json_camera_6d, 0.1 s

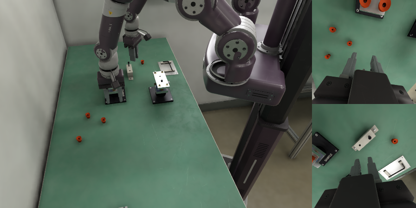R -111 -239 1160, 1 74 68, 37 -63 68, 22. L -167 -23 916, 0 73 68, 98 -13 14, 40. Base. Camera 1554, -1 -73 -68
{"right": {"position": [-0.111, -0.239, 1.160], "rotation": [-0.931, -0.242, 0.274, 0.366, -0.633, 0.683], "gripper": 0.022}, "left": {"position": [-0.167, -0.023, 0.916], "rotation": [-0.188, -0.671, 0.717, 0.982, -0.129, 0.136], "gripper": 0.040}, "base": [0.000, 0.000, 0.000]}

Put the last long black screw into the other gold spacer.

{"right": {"position": [-0.122, -0.245, 1.172], "rotation": [-0.976, -0.140, 0.164, 0.216, -0.670, 0.711], "gripper": 0.022}, "left": {"position": [-0.167, -0.023, 0.916], "rotation": [-0.188, -0.671, 0.718, 0.982, -0.130, 0.136], "gripper": 0.040}, "base": [0.000, 0.000, 0.000]}
